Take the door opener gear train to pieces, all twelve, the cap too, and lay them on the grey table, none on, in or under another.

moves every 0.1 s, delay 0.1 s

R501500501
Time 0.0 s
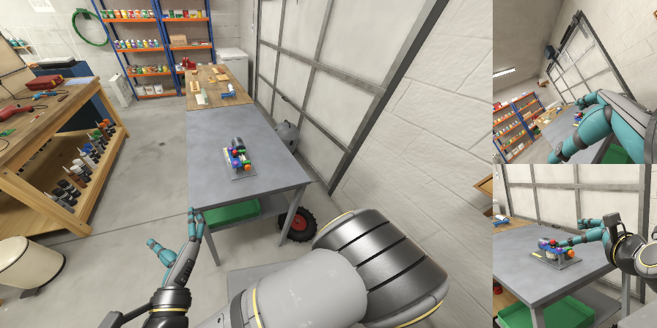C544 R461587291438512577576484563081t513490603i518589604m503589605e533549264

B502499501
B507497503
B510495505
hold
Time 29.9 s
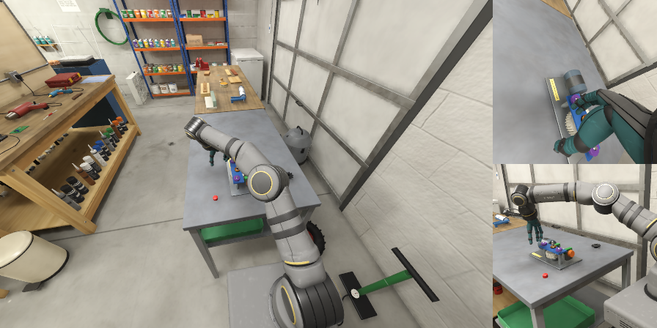C544 R471626386487599488574517565057t512504604i520574606m506574605e516581318

Rt504502501i500502499m500501500
Rt525515500i501515497m500509500
Rt543536489i501528491m499524500
Rt543555474i502537482m499542490
Rt518563462i501528483m498543482
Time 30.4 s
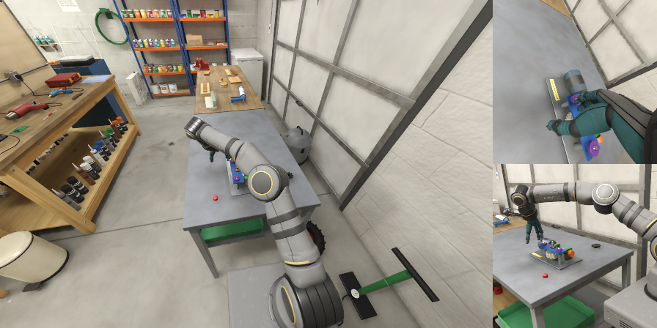C544 R471626386487599489574517565053t555535596i522602597m505599605e516581318

Rt492552466i500516488m498529481
Rt485531479i500506494m499513488
Rt491512492i500501499m500501499
Rt496499504i501494505m500480513
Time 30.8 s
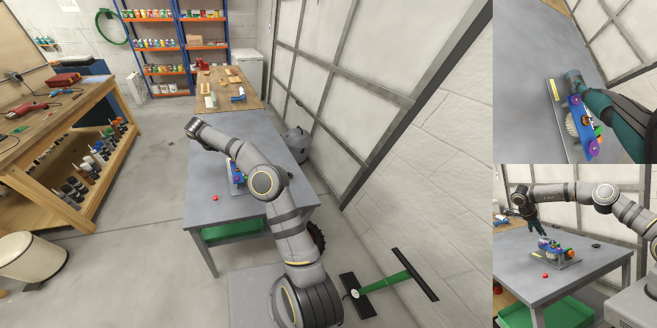C544 R471626386487599489574517565025t552584564i522617586m504626589e516581318

Rt493491512i502486511m500434513
Rt486485514i503485510m501412480
Rt479484511i502486508m501433450
Rt484488507
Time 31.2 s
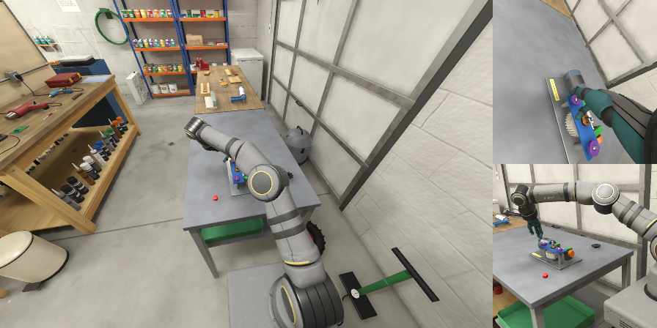C544 R471626386487599489574517565000t540575577i524600599m504545591e516581318

Rt491495502
Rt498498499i500499500m500501493
Rt500499499i500501499
R501503500m500500499
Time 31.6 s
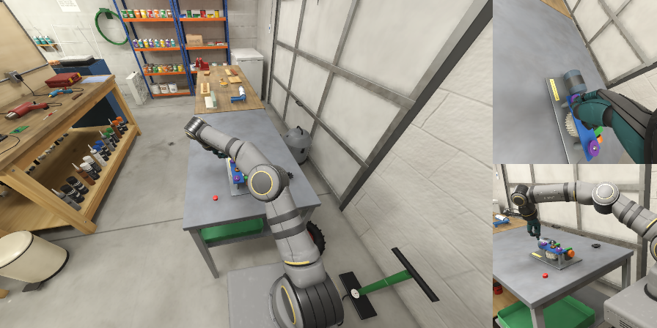C544 R471626386487599489574517565000t528567579i524591604m505534554e516581318

R501510500i500502498
R501516500
R501518500
R501517500
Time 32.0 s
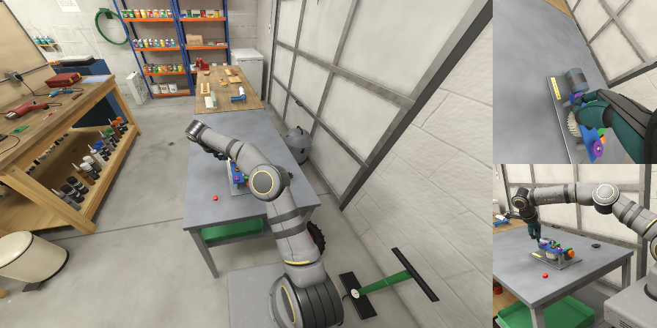C544 R471629386487599489574517565000t528566579i524590604m505534554e516581318

R501516500
R505512498
R513507494
R521501492
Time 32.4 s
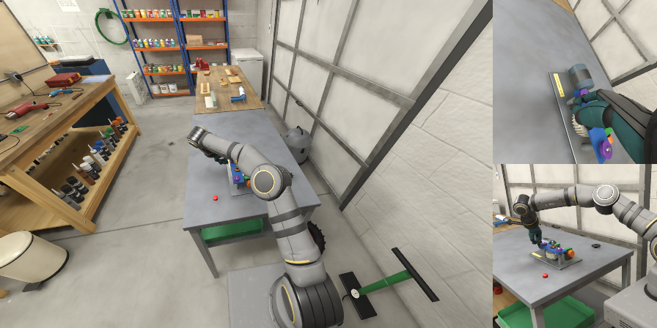C544 R472635385487599489574517565000t528566579i524589604m505534554e518582319

R526499494
R525499502i500503498
R521500512i500503498
R512500520i501504497
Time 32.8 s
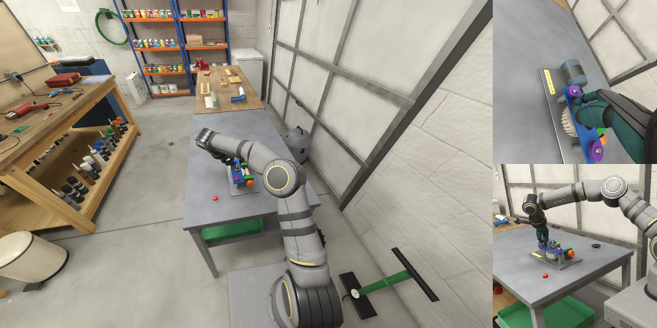C544 R479635384487599489574517565000t528566579i523587605m505534554e525576318

R501500525i501506496
R489500522i503507495
R478500514500499501500i504506495
R475500500i505502497
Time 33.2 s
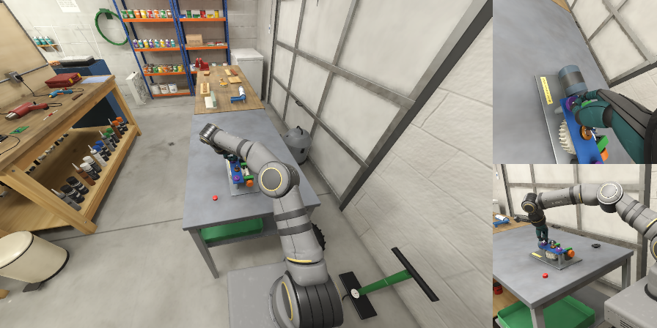C544 R480635391487598488574517564000t528566580i521594601m505534554e522581320

R478499487i504499499
R487499479i504496501
R498498475
R511498479i499494503
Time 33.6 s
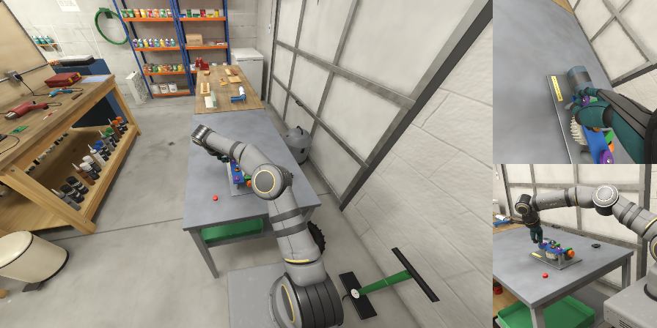C544 R473635388487598488574518565000t528566580i529597598m505534554e518583320

R522499487i496496502
R526499500i494499501
R524500512i495505499
R514500522i498506499
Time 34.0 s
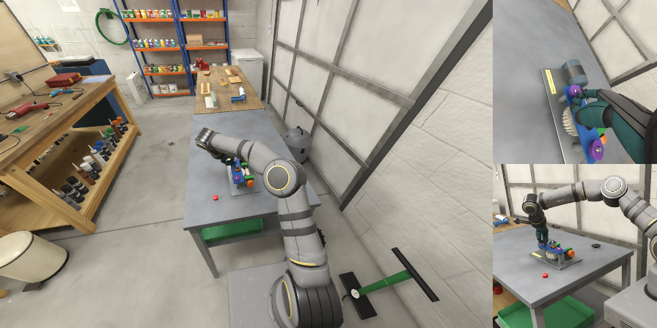C544 R479635384487598489573518566000t528566580i525585602m505534554e526576318

R502500526i499507499
R488500522i501505499
R478500512i502503500
R476500500i502502500
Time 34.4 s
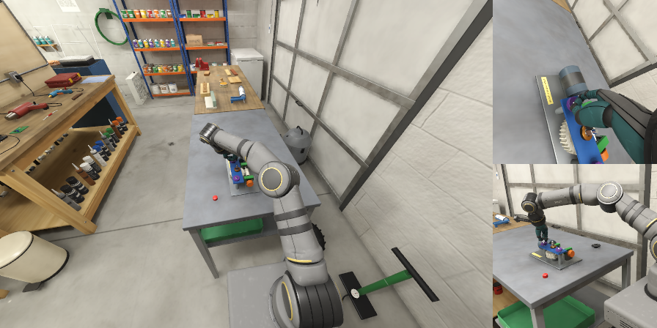C544 R479635391487598488574518565000t528566580i521595600m505534554e523581320

R478499487i502497502
R487499479i502494503
R498499475i500491504
R512499478i497491504
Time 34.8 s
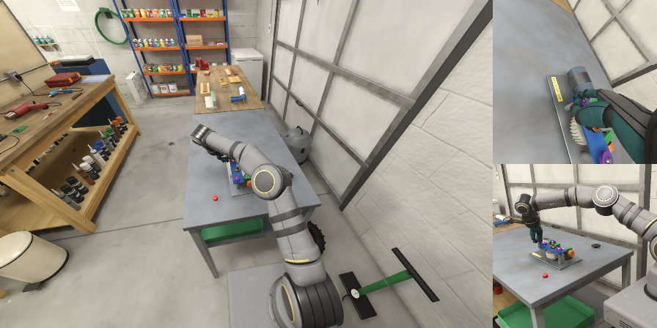C544 R473635388487598488573518566000t528566580i528597600m505534554e518583319

R523499487i497495502
R525499499i498499500
R521500512i498500500
R511499521
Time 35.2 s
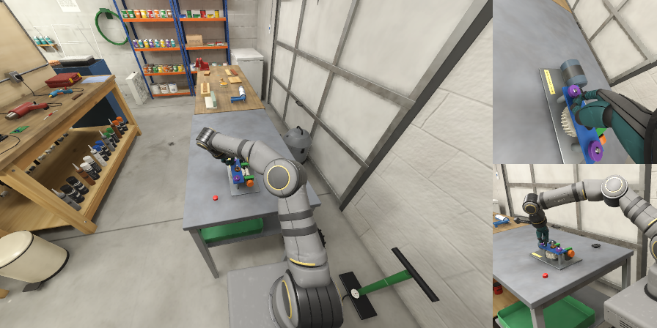C544 R479635384487598488573518566000t528566580i524587604m505534554e526576318

R501499526i500503499
R489500522i502504499
R478500513i505504499
R474500500i505503499
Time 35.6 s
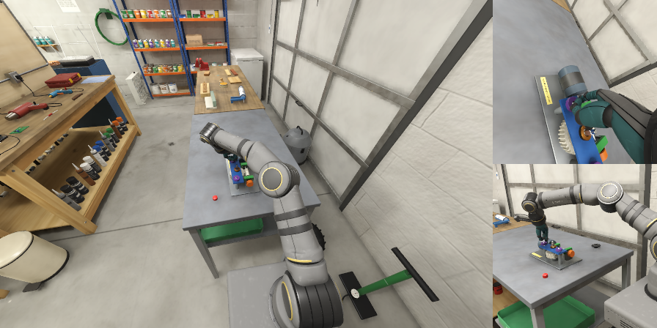C544 R480634391487598488574518564000t528566580i520593602m505534554e522581320

R477500487
R486499479i502497501
R498499475
R511499478i498495502
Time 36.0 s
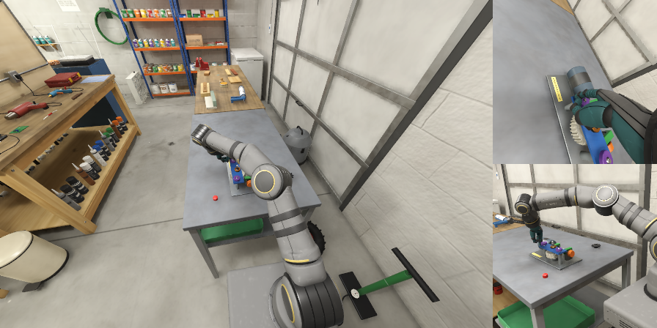C544 R473635388487598488573518566000t528566580i528597600m505534554e518583320

R523499487i498496502
R526499499i497499501
R523499512i498502500
R515499517i498503499
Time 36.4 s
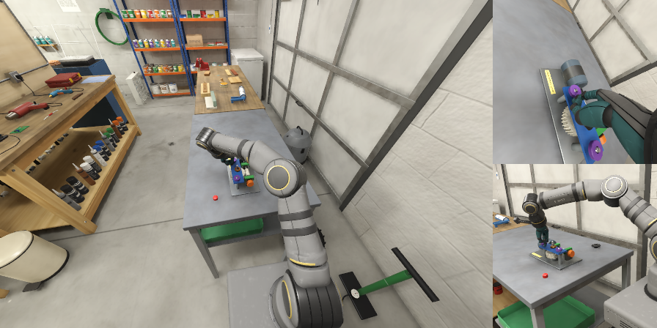C544 R479634384487598488573518566000t528566580i526585604m505534554e526576318

R509500514i498506498
Ri500507498
Ri502506498
Ri502506498
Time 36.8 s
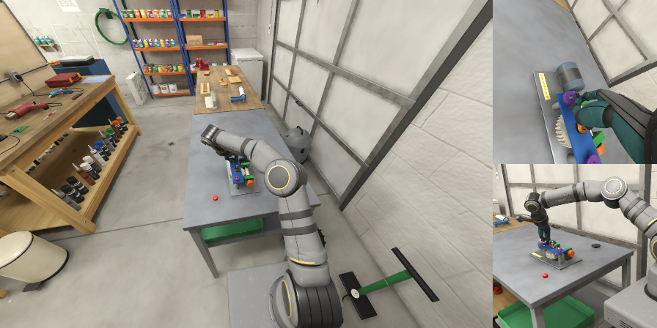C544 R482634388487598488574518565000t528566580i521589603m505534554e526577319

Ri502505498
R498500505i503504498
R493499512i502500499
R486500515i501498501
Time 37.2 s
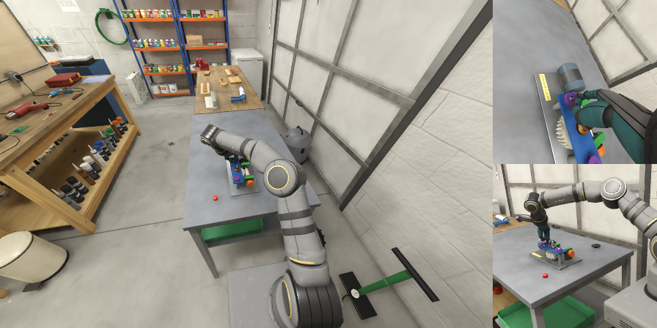C544 R482634389487598488574518565000t528566580i524595601m505534554e526578319

R479500510
R477500499
R480499487
R488499479
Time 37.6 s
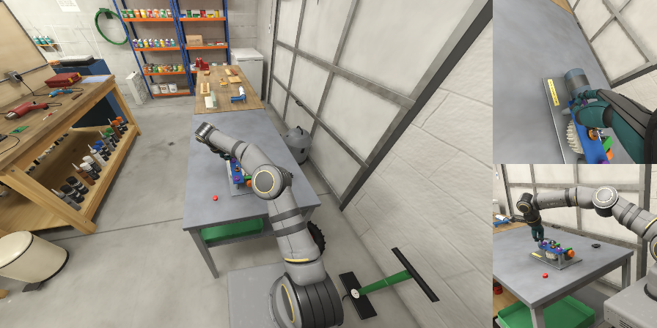C544 R475634391487598488574518565000t528566580i525597600m505534554e518584320

R500499475i499495502
R513499479i497495502
R523499488i497496501
R525499500i497498500
